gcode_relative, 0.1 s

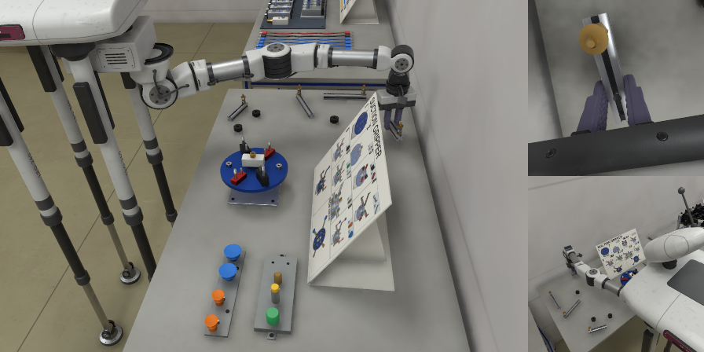R 949 45 48, 0 1 -100, -98 -18 0, 20. Base. Camera 607 -1133 820, -5 77 -63, 100 2 -5

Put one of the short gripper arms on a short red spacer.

G91 G1 X-14.7 Y-0.9 Z10.6 A0.0 B-0.1 C-1.0 S0.0
